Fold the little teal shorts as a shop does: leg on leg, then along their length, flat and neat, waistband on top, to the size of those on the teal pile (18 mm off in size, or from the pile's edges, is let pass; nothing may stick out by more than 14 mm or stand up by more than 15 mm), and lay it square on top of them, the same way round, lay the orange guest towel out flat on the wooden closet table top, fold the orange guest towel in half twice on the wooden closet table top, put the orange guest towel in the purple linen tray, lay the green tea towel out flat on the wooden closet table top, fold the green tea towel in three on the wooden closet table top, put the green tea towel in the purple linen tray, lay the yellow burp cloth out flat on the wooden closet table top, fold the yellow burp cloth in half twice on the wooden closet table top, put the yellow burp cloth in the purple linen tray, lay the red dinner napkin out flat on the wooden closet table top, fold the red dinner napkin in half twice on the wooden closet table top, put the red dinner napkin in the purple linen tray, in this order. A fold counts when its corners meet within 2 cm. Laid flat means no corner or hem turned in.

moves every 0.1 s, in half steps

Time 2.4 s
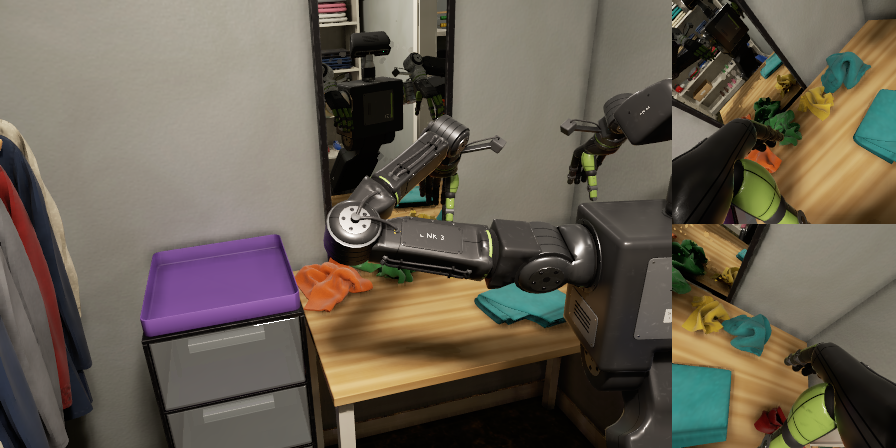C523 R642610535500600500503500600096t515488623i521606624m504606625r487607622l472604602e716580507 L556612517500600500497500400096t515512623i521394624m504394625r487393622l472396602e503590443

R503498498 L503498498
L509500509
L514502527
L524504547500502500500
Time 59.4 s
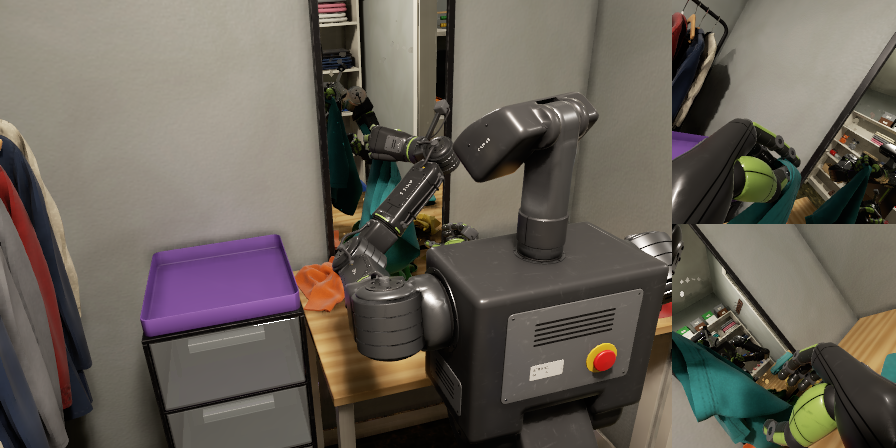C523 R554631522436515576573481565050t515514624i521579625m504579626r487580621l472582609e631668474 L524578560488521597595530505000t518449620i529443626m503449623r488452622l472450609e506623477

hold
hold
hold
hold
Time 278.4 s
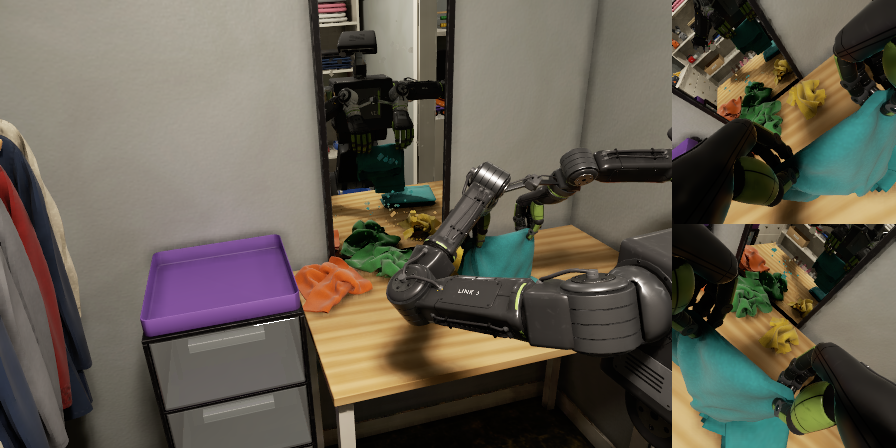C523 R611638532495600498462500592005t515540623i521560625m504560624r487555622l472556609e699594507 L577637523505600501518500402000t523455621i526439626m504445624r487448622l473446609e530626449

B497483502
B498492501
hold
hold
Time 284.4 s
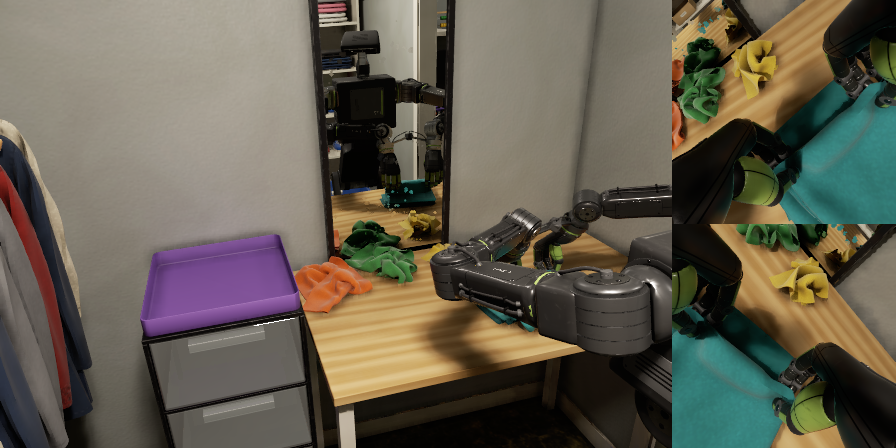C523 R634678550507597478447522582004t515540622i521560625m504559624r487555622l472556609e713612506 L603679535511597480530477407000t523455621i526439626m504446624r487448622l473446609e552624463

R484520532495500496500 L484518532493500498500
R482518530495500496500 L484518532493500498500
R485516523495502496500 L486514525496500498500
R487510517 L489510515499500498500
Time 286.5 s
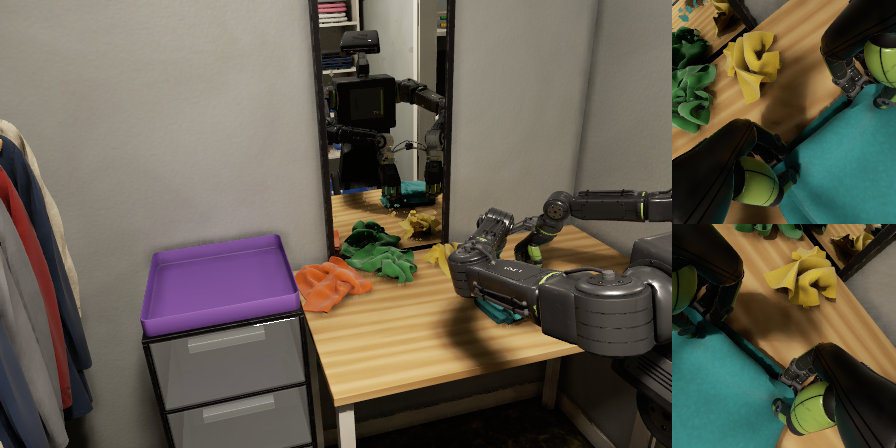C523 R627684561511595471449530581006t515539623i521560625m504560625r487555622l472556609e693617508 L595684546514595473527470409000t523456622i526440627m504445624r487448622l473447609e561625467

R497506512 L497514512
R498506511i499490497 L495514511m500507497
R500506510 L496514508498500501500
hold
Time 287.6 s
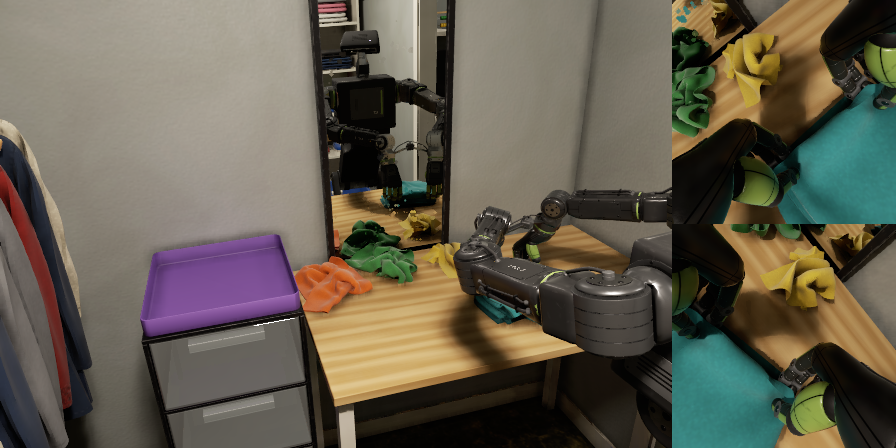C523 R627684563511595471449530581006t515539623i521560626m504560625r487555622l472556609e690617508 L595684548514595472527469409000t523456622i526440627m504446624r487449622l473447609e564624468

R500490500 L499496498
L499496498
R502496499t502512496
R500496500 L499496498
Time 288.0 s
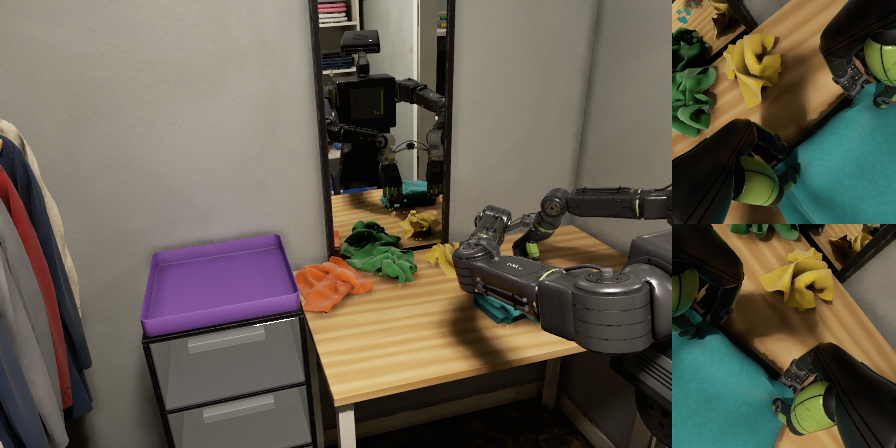C523 R627683563511595471449530581005t515539623i521559625m504559624r487555622l472556609e691615508 L595683548514595472527469409000t523456622i526439627m504446624r487449622l473447609e564623468

R498498504m500497499 L497498502
R496498505t502512496r500499500 L496500505
hold
hold
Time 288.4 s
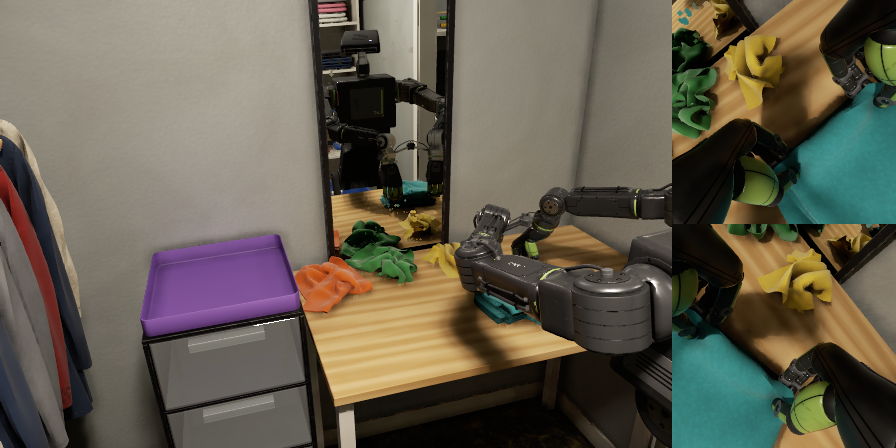C523 R626683564511595471449530581005t515539623i521559626m504559625r487555622l472556609e689615508 L595683549514595472527469409000t523456622i526439627m504446624r487449622l473447609e565623469

R499498498i500490497m500496499
R498498501 L497500500t496477488i494521491m500506497r500499500
R496498501 L497500500501500502500t494491496i495513495m500500499r500495500l499495500
R496498501503500500500t501509497i499493497m500498499r500501500l500501500 L498498501504500502500t493506501i497503498m500495500r500492500l500495500
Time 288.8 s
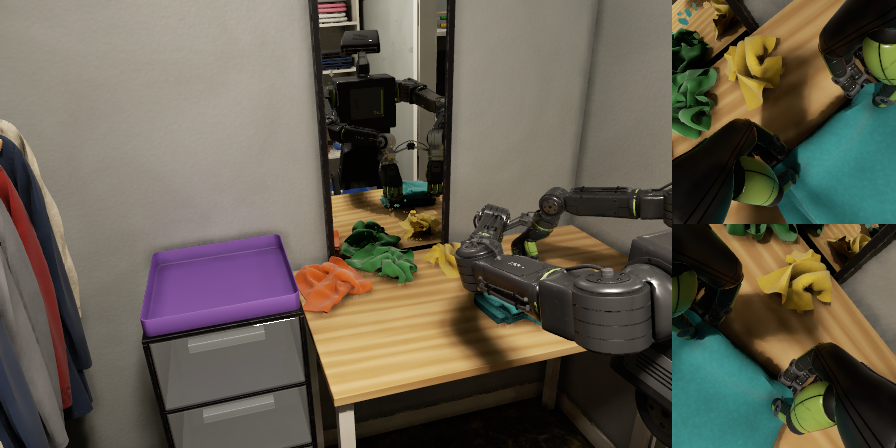C523 R626683565511595471450530581005t515539623i522559626m504559625r487554622l472556609e688615508 L595683549514595472527469409000t522456622i524439627m504446624r487448622l473446609e565623469

R496496501504500502500t500498500i499500499m500503500r500507500l500507500 L497498502t493513503i497499499m500492501r500490500l500491500
R498494501505500504500t500491501i500505499m500505500r500508499 L494496502504500502500t493516503i498496499m500490501r500492500l500493500
R500494503505500504500t500490501i500505500m500506500r500508500l500508500 L497494502506500501500t495515502i498494500r500493500l500493500
R500492503504500502500t500486501i500509500m500507500r500509500l500509500 L497494500507500502500t496515500i499493500m500493500r500492500l500492500
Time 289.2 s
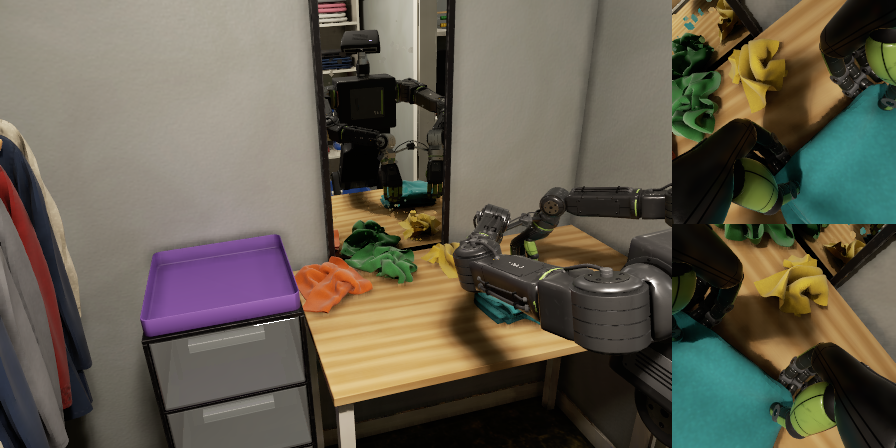C523 R625683566510596474449527582016t515532624i521563625m504563625r487562621l472564609e690615508 L594683551513596475528473408021t515471625i521436625m504435625r487437622l472436609e564623468

R497492500504500502500 L499494498i500496500m500497500r500494500l500493500
R497490500505500504500t500494500i500505500m500505500r500506500l500507500 L497490500506500501500t499509499i501496500m500496500r500494500l500493500
R498486501507500502500 L498486501508500501500t501499500r500497500
R500474503508500504500l500502500 L496476501508500501500t502496500i500498500
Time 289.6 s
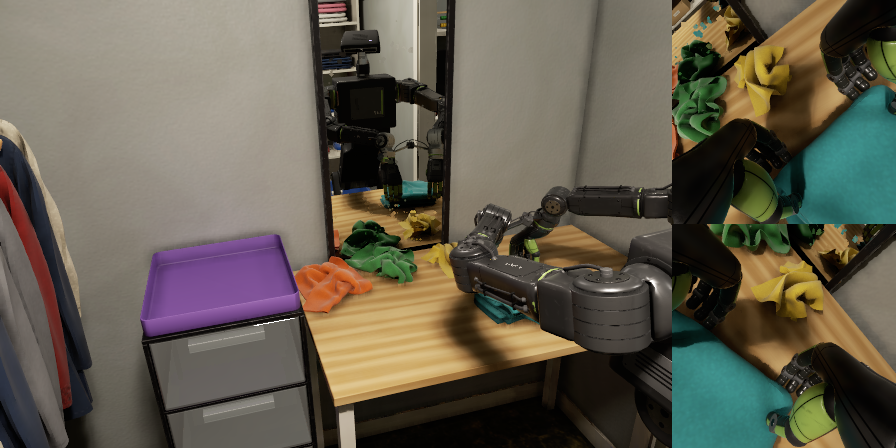C523 R625681567508597478448523583032t515523624i521570625m504570625r487570622l472573609e691615508 L593681551511597480528477407037t513482624i521431625m504430625r487430622l473428609e562623468

R501464502508500504500 L496464498508500501500t502495500
R501456502508500504500 L496454498510500503500
R500454500506500505500t500501500r500499500l500498500 L498454497508500504500t501498500i500501500r500502500l500501500e484476499
R502458499508496507500t500506499i500498499m500499500 L499458496508504504500t501494499i500503499m500502499
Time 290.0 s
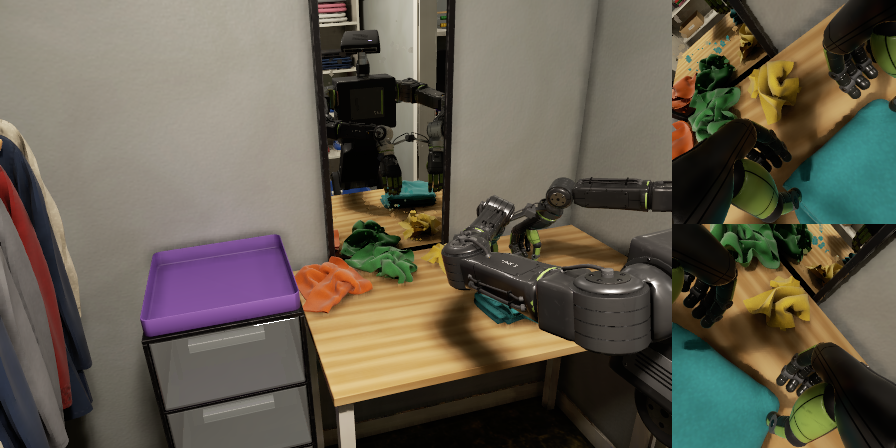C523 R625673568504599483448516584032t515523624i521570625m504570625r487570622l472573609e696611509 L593673552509599486529484406033t515477624i521430625m504429625r487430622l473427609e558619467

R504466495509492506500t500504500i500496500m500496500r500496500l500495500 L500466493510510503500t500496500i500505500m500505500r500504500l500504500
R512472489510486503500t500504500e529486499 L499472486510514503500t500499500i500501500m500501500l500504500
R517474483510482503500t500502501i500497501m500496501r500495500l500495500 L498476477508518504500t501491498i500505499m500502499r500505500l500506500
R525476477510480503500t500503500i500496500m500496500r500495500l500496500 L498478467508522504500t500497500i500504500m500504500r500504500
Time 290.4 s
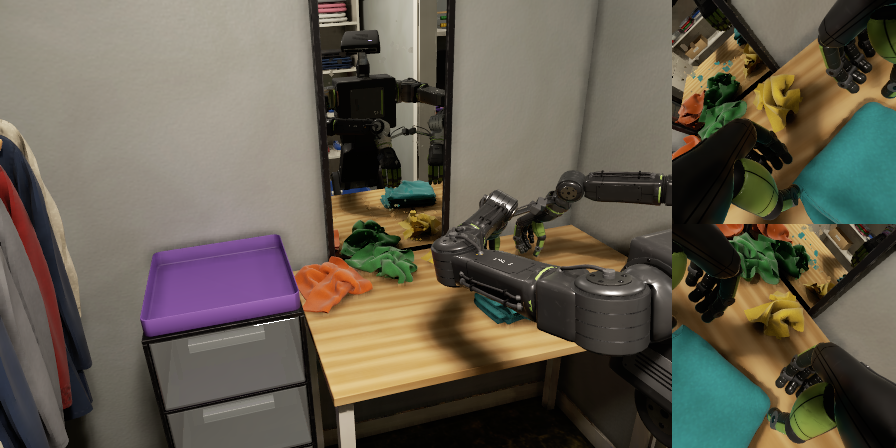C523 R627667567502600491440509579024t515528624i521566625m504566625r487566622l472567609e703608508 L592667550505600492520491402024t515472624i521434625m504432625r487434622l473432609e552617464

R533480474510480503500t500503500i500495500m500495500r500495500l500495500 L501480457508522504500r500505500l500505500
R539482469508480504500t500504500i500494500m500494500r500495500l500496500 L501482450508520504500t499500501i500503501r500505500l500505500
R541484465508480504500i500495500m500495500r500495500l500495500 L499484448508520504500t500498500i500504500m500505500r500505500l500505500
R535490470507484502500t500504500i500496500m500496500 L500490453507518502500t500497500i500505500m500505500
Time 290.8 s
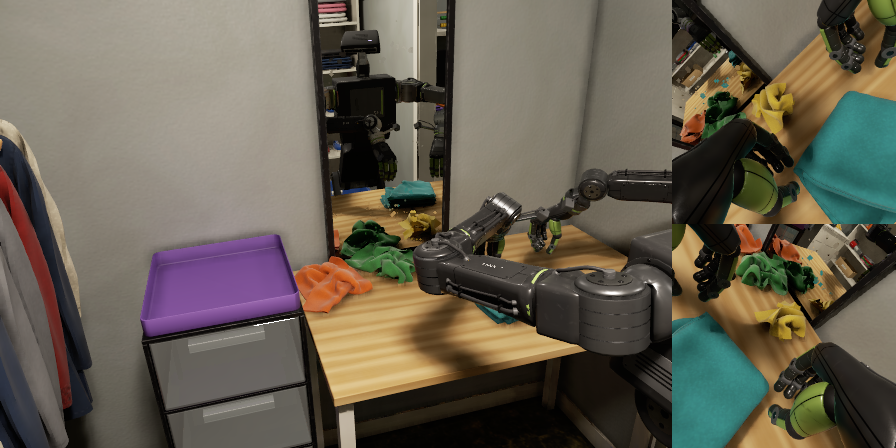C523 R635663561501600498428502570013t515532624i521560626m504560625r487560622l472562609e717608505 L592664540501600498504498400016t515469624i521439626m504437625r487440622l473438609e542617458

R526494478504488502500t500504500i500497500 L501494464504512502500t500497500m500505500
R513496488t500502500 L500496480501506502500t500497500m500503500
Rt500507498i500495498m500497499 Lt500497500
Rt500502499i500498499m500499499 Lt500495499i500504499m500502500
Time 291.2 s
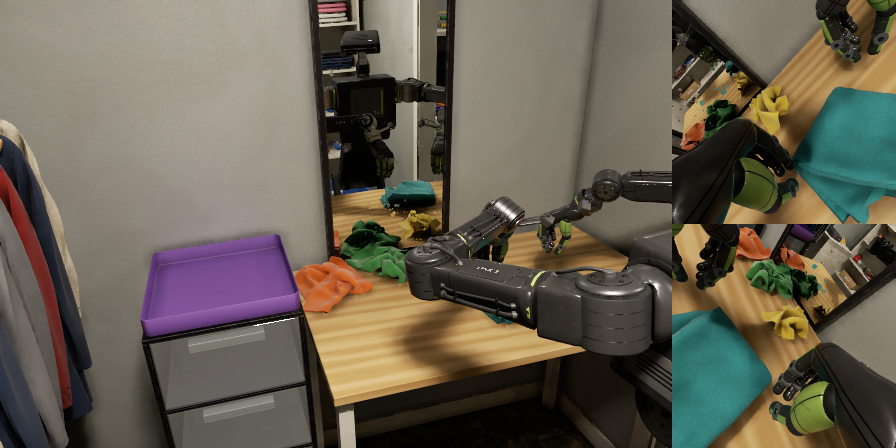C523 R639662558500600500425500566006t515536624i521556625m504557625r487558622l472560609e722608503 L592663536499600500498500400008t515466624i521442625m504442625r487442622l473440609e538617455

Rt500501500i500501500m501500500 Lt501489497i500507498m500503499
Rm500501501 Lt500499500i500501500m500501500
Lt500496499i500501499m500501499
L499498496t499504502i500496501m500498501
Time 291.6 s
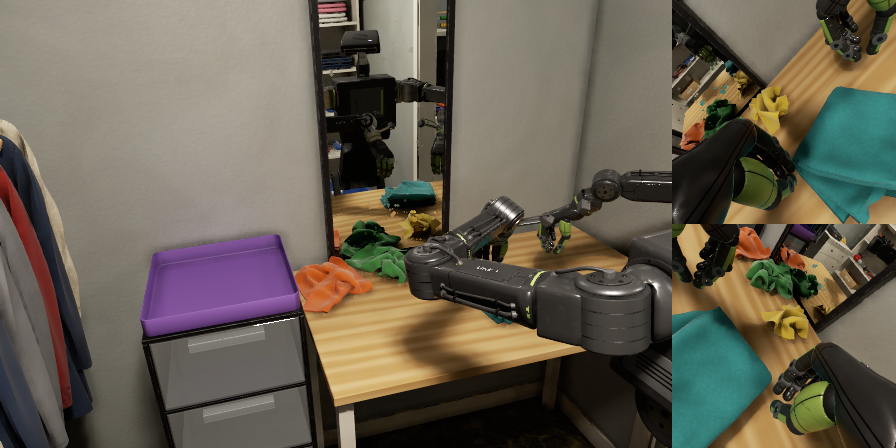C523 R638662558500600500425500566005t515537624i521557625m504557626r487558622l472560609e722608503 L592663536500600500498500400000t516460623i521446624m504444624r487442622l473440609e538617455

hold
L498498497
hold
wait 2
R488510504500502500500 L511510515500498497500
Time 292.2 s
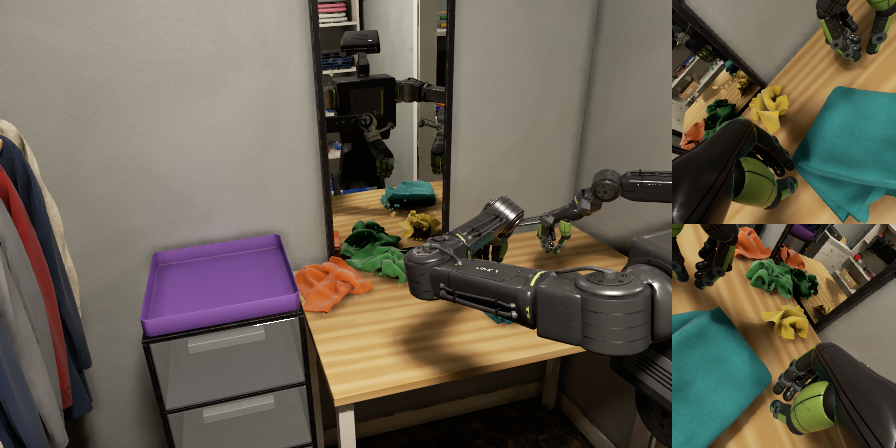C523 R638662558500600500425500566005t515537624i521557625m504557626r487558622l472560609e722608503 L592663536500600500498500400006t515463624i521443625m504443626r487442622l473440609e538617455

R475522513498504501500 L523524535500496497500
R464538522495504504500 L535538554501492494500e556514539
R457544526495506506500e446522515 L538544566502488493500
R461546521496506505500 L536544563502488493500
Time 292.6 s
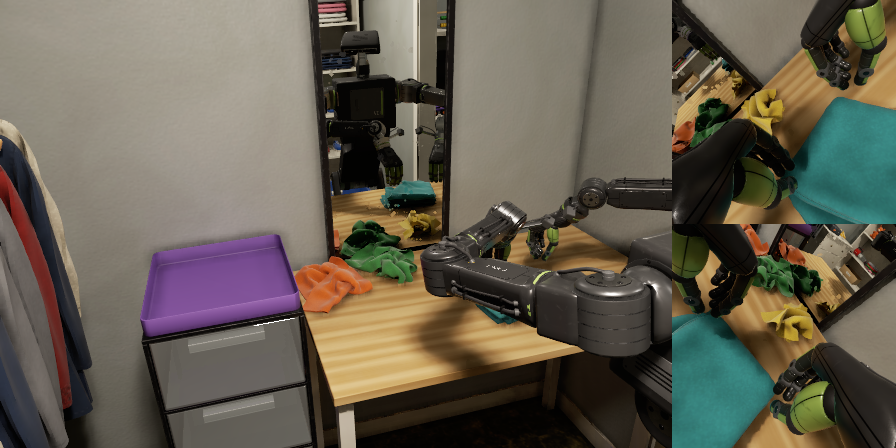C523 R631670563497600496427501568005t515537624i521557625m504557626r487558622l472560609e713612506 L599671547504600500504500400006t515463624i521443625m504443626r487442622l473440609e549620462

R469538518496506505500 L531538549502488493500
R481536509496506505500 L517534527501490494500
R490528503 L505530511501494494500
R496528498 L500528503502496496500
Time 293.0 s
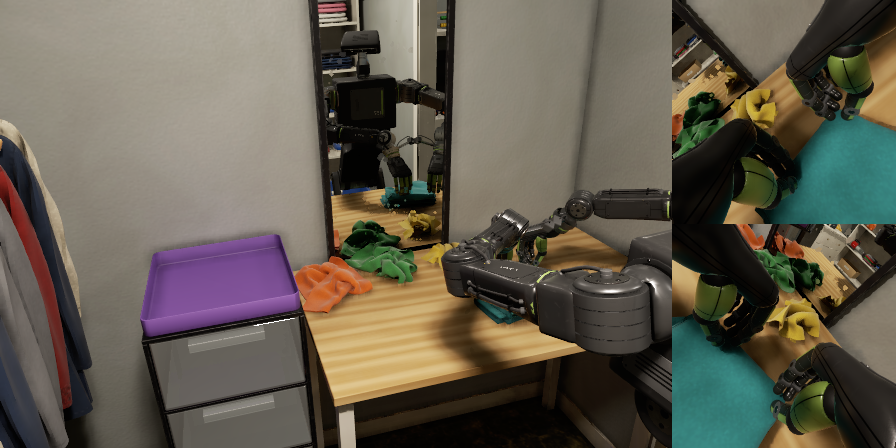C523 R627678566494600494430500571005t515537624i521557625m504557626r487558622l472560609e707617507 L603679554508600500511499401006t515463624i521443625m504443626r487442622l473440609e558625466

R498526497500502500500 L499526498
R500524497 L499524496
R500518500 L499518496
R499514498 L498512497t500501500
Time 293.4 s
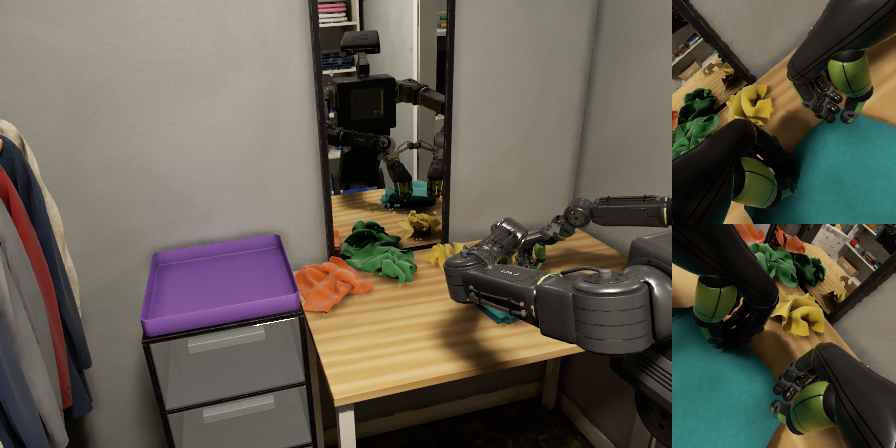C523 R627683566493600494430500572005t515537624i521556625m504557625r487558622l472560609e706620507 L604683555509600501511500401005t515463624i521442625m504442626r487442622l473440609e559627465

Rm500501500 L498512497
R500506497t499500501 L499508498498500501500t501502500m500500499
R500498497i500502501 L498500497
R499482496t499499500 L498482497
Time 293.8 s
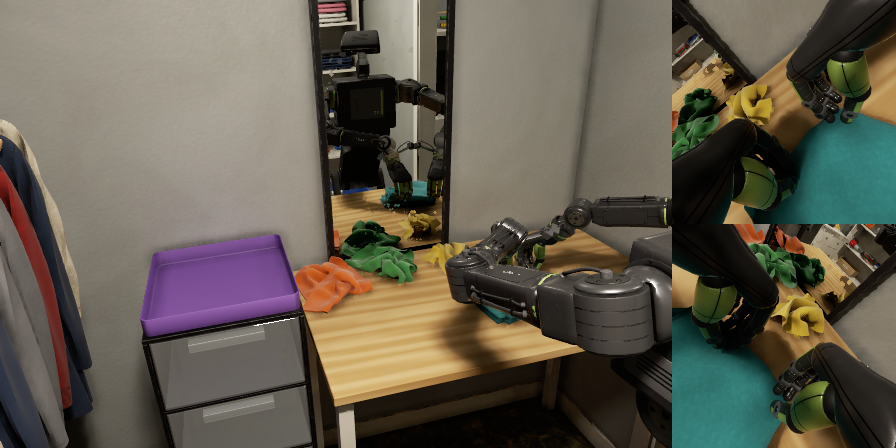C523 R626683566493600494430500572005t515537625i521556625m504557625r487558622l472560609e706620507 L603683555508600501511500401006t515463624i521442625m504442625r487442622l473440609e560627466

R498466494 L496466495t501502501
R491466491t500499500 L492466493
R483476487 L483476487t500498499i500502499r500506500l500506500
R459488475i500499500e476490505 L461490477t499499500i500501500m500500501r500501500l500501500
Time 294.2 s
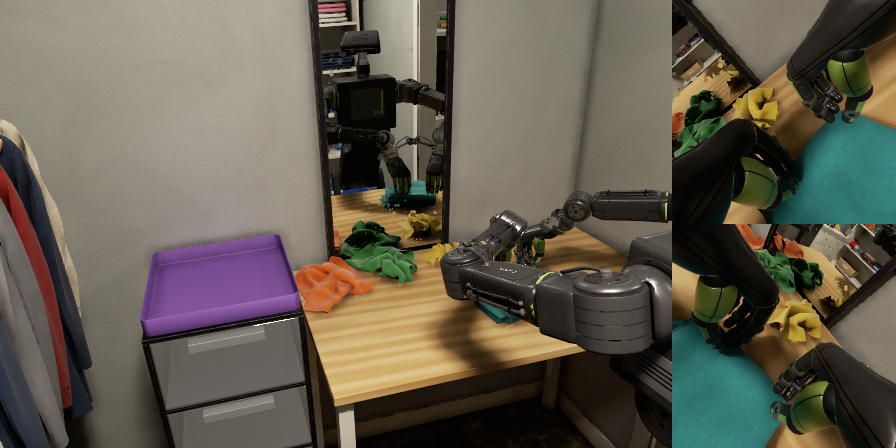C523 R625678565494600494430500572007t515536625i521558626m504558625r487558622l472560609e706617507 L602678554508600501512500401007t516464624i521443625m504442625r487443622l472441610e556625465

R441496466t500501500e463492507 L442498471i500499500r500499500l500499500e448496473
R449500471 L449504475i500499500
R470506482 L474506484
R490516493 L493516490
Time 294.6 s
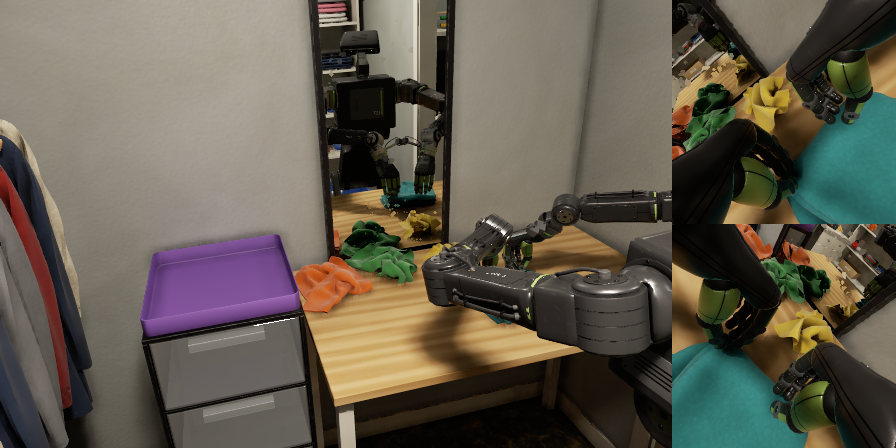C523 R615678560494600494430500572006t515536625i521557626m504558625r487558622l472560609e701616508 L592678549508600501512500401007t515464625i521443625m504442626r487442622l473440610e548625460

R499522498 L502522496
R503524500 L502526499
R502524499 L500524500
R500516497 L498518497
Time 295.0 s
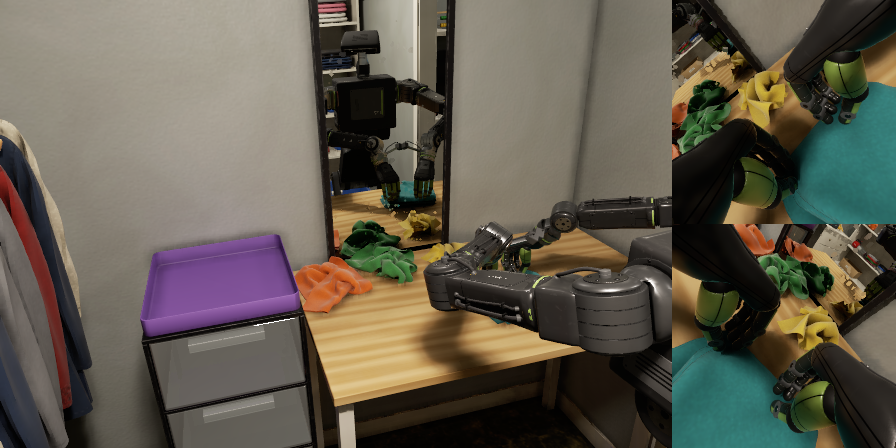C523 R615683560494600494430500572005t515537624i521557626m504557625r487558622l472560609e699619507 L593683549508600501511500401006t515464625i521443625m504443626r487442622l473440610e549627460

R502512496t500499500
R502510499 Li500500501
R502506499 L497506500t500501500
R500492497t500498500r501500500 L496492498m500501499
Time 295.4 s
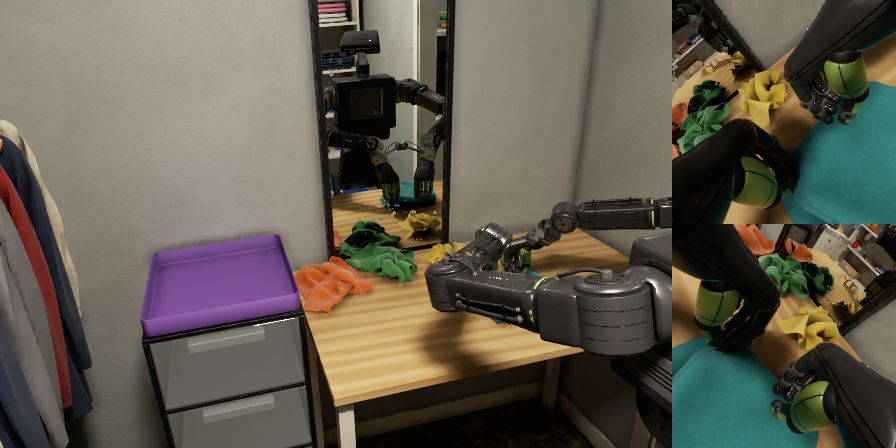C523 R615683560494600494430500571005t515537624i521557626m504558625r487558622l472560609e699619507 L592683549508600501511500401006t515463624i521443626m504442626r487442622l473440610e549628460

R502480496i500500499 L498480497
R502472499m501499500 L500470497
R500468497 L502470496
R499478496t500501500r499500500 L502480496m500499501
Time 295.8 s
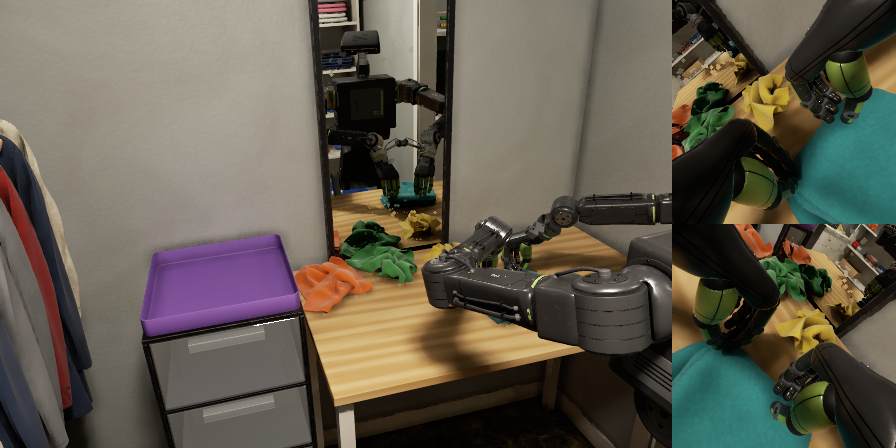C523 R615679560494600494430500572007t515535624i521557625m505557625r488558622l472560609e700617508 L592679549508600501511500401006t515464624i521443626m504443625r487442622l473440610e548626460

R500490497t500501500i500500501m499500500 L502490496
L500496497
hold
hold
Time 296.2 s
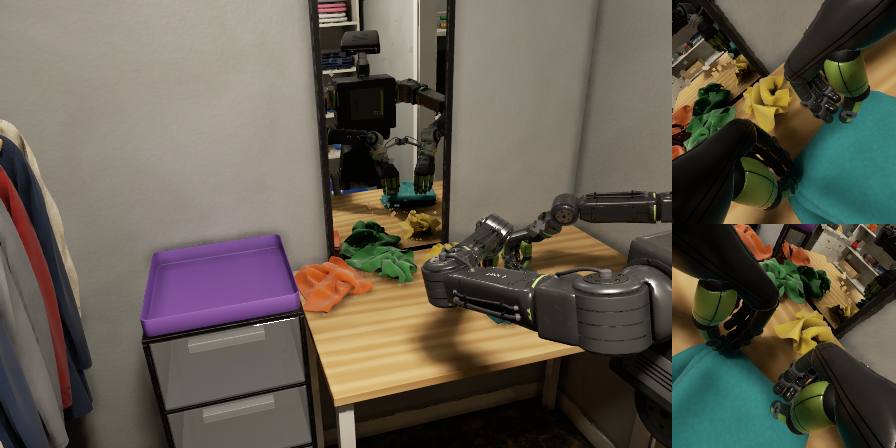C523 R615678560494600494430500572006t515536624i521557626m504557625r487558622l472560609e700617508 L592678549508600501511500401007t515464624i521443626m504442626r487442622l473440610e548625460

hold
R525498489502496499500 L511498485501504502500
R551498482505492496500e548490495 L524496472501510504500
R575498477506488495500 L537496458499516508500
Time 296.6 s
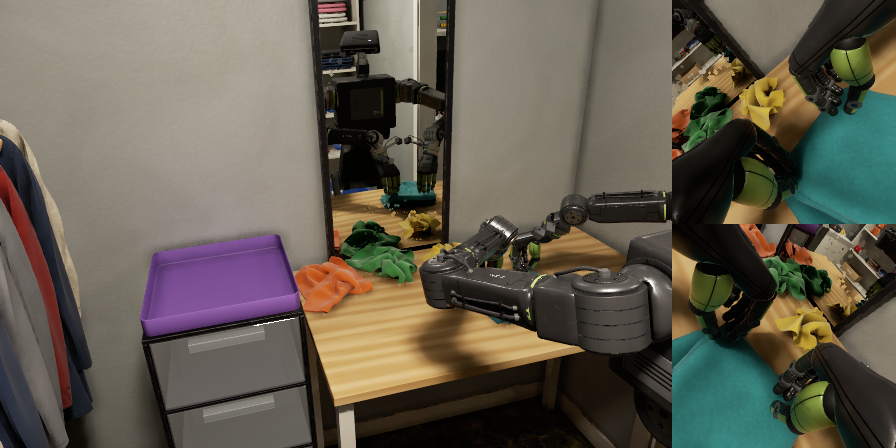C523 R622678558496600496427500569006t515536624i521557626m504557625r487558622l472560609e706616507 L595678545506600501507500400007t515464624i521443626m504442626r487442622l472440610e547625459

R578494475508486494500 L540496453500520510500
R559500479505488494500 L528500464500518510500
R531502488504490495500 L514504482500514507500
R509512496 L504512495500508503500
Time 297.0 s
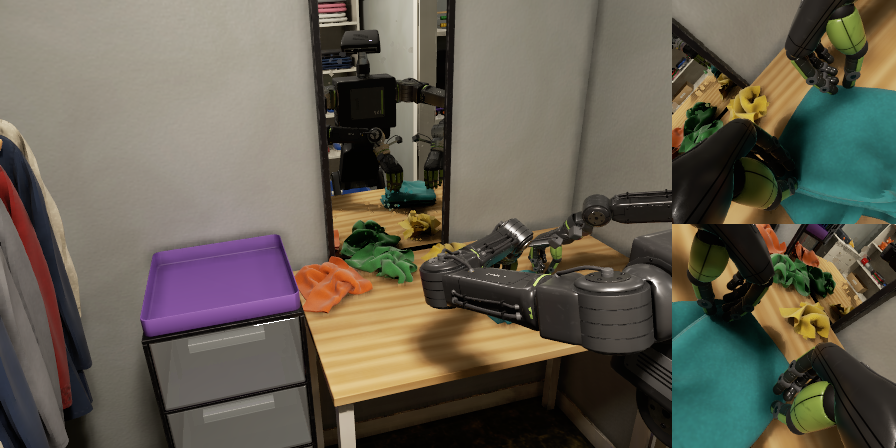C523 R633678555500600500422500562006t515536624i521557626m504557625r487558622l472560609e718614504 L601679539500600500495500400007t515464624i521443626m504442626r487442622l473440610e546625459

R500522500 L500522497e504504502
R499524498 L499524498
R499522496 L500520497
R499516496 L500516497
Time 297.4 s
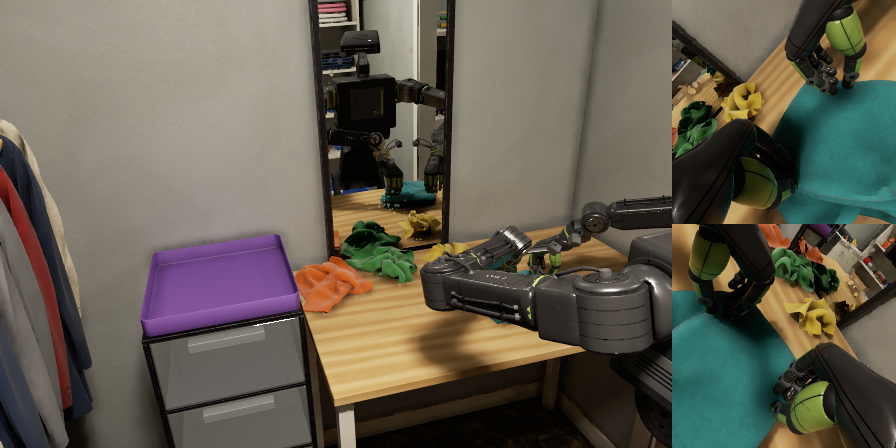C523 R633683555500600500422500562005t515536624i521557626m504557625r487558622l472560609e717617504 L601683539500600501494501400006t515464624i521444626m504443625r487442622l472440610e546627459

R499510496 L500512497i500499500
R500508497i500501500 Lt500499500
R500502497 L499506496
R500486497m501501500 L499490496
